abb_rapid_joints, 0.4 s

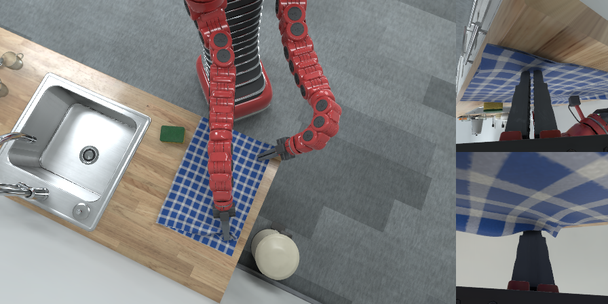R joints -3 28 13 4 11 -14 -9, 914 -386 16, 82 -22 -53, 27 96 0, 0. L joints -17 27 6 8 51 -36 -74, 675 -151 16, -10 -72 -69, 99 -13 0, 4. Torso joints 561. Camera 803 -337 1138, -17 6 -98, 35 94 0
T_ROB_R: MoveAbsJ [-3.0,27.6,12.5,3.9,10.9,-13.7,-8.9], vmax, fine, tool0;
T_ROB_R: g_MoveTo 0.0;
T_ROB_L: MoveAbsJ [-17.4,27.2,6.4,8.0,51.3,-35.8,-74.0], vmax, fine, tool0;
T_ROB_L: g_MoveTo 3.8;
Set_torso [560.9];

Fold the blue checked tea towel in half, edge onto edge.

T_ROB_R: MoveAbsJ [12.3,31.0,2.4,-1.4,2.8,-9.8,-3.4], vmax, fine, tool0;
T_ROB_R: g_MoveTo 7.0;
T_ROB_L: MoveAbsJ [-17.4,27.3,6.4,7.8,50.9,-35.7,-74.3], vmax, fine, tool0;
T_ROB_L: g_MoveTo 6.9;
